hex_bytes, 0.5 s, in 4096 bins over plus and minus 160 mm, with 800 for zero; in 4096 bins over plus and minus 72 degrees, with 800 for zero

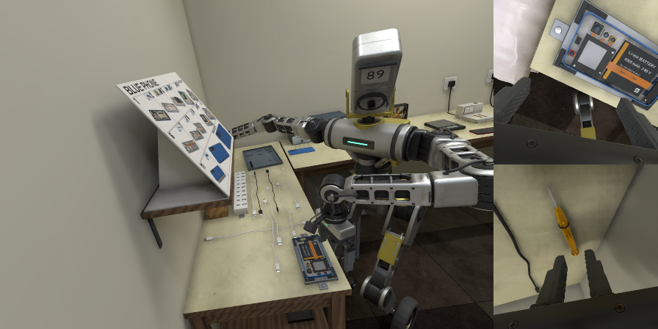R -262 573 1467, -34 79 52, -92 -17 -34, 24. L 165 544 522, 0 100 0, -28 0 96, 110. Base. Camera 612, -7 41 91, 99 17 0

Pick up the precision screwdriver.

8027F3819800800800C83800800800800800800000800800800
